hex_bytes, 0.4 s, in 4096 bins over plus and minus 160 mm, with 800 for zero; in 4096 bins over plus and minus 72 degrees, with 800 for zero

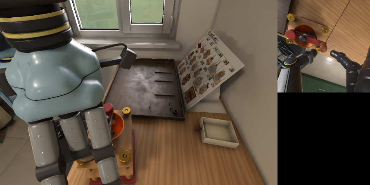R -102 226 141, 1 100 -3, 32 -3 -95, 38, tips 0 -31 176, 30 124 157, 0 29 178, -30 125 157. Camera 1364, -2 66 75, 100 3 0

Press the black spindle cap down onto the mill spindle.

81C7AD8027FD807754E808008A9806800800800800752808800800800
